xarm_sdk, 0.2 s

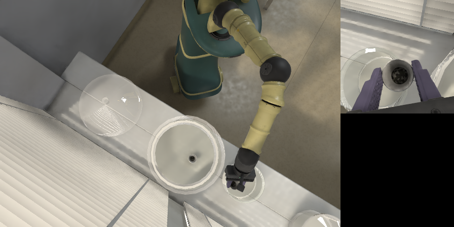R 783 -136 309, 54 -16 -82, -27 -96 1, 42. Camera 590 -378 1408, -16 4 -99, 23 97 0
arm.set_servo_cartesian([783.1, -136.4, 309.4, 179.6, -34.5, -15.5])
arm.set_gripper_position(326)

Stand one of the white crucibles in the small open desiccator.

arm.set_servo_cartesian([813.5, -92.4, 303.4, 179.6, -34.8, -9.4])
arm.set_gripper_position(289)
